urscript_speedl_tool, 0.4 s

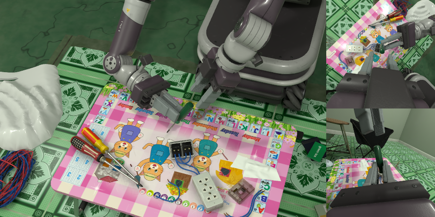R -32 1011 781, 70 14 -70, -61 -39 -69, 17. L 27 932 772, -50 86 -4, -23 -9 97, 40. Camera 1429, -5 78 62, 100 7 0

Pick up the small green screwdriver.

speedl(in_tool([0.000, 0.000, 0.000, 0.00, 0.00, 0.00]), a=5) # right
rq_move(231) # right
speedl(in_tool([0.003, 0.007, 0.054, -0.03, 0.02, 0.00]), a=5) # left
rq_move(146) # left
